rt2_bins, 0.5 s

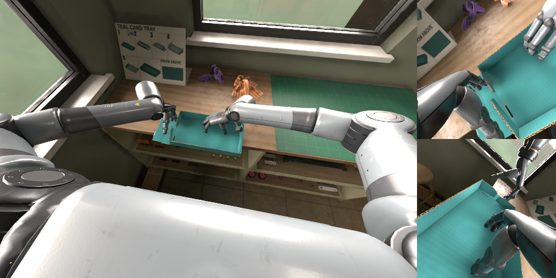R 512 45 818, 1 1 -100, 3 100 1, 83, tips 17 -3 124, 28 95 125, 6 96 124, -17 97 121. L 481 273 858, -37 0 -93, -93 -1 37, 96, tips 17 13 122, 29 -105 124, 6 -107 125, -18 -107 121. Base. Head 10 60. Camera 114 11 1424, 49 9 -87, 17 -98 0

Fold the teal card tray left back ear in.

0 128 128 128 128 128 128 39 128 127 128 128 128 128 128 128 128 128 128 128 133 102 127 128 128 128 0 128 128 128 128 128 128 128 128 128 128 128 128 128 128 128 128 128
